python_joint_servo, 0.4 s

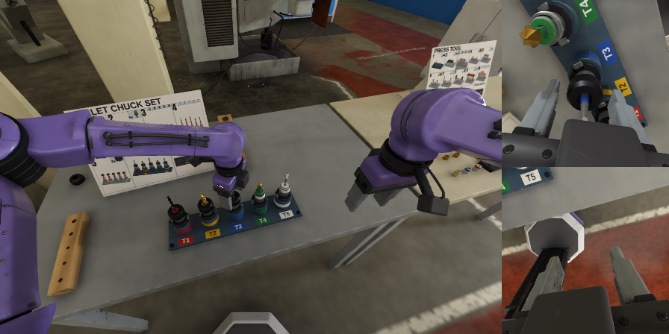R joints 154 68 50 131 -24 -113 82, 356 -248 1104, 1 0 -100, 19 -98 0, 59. L joints 116 26 65 106 -45 -86 -17, 448 52 983, 0 0 -100, -92 40 0, 61. Torso joints 759. Base. Head 0 49. Camera 128 0 1472, 66 0 -75, 0 -100 0
right.servo_j([2.686, 1.192, 0.870, 2.284, -0.421, -1.979, 1.424])
right.gripper.move(0.059)
left.servo_j([2.030, 0.450, 1.133, 1.845, -0.784, -1.496, -0.298])
left.gripper.move(0.061)
torso.move(0.759)
base.move(0.000, 0.000, 0.000)
head.move(-0.001, 0.849)

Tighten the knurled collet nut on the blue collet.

left.servo_j([2.030, 0.450, 1.132, 1.844, -0.783, -1.496, -0.300])
left.gripper.move(0.051)
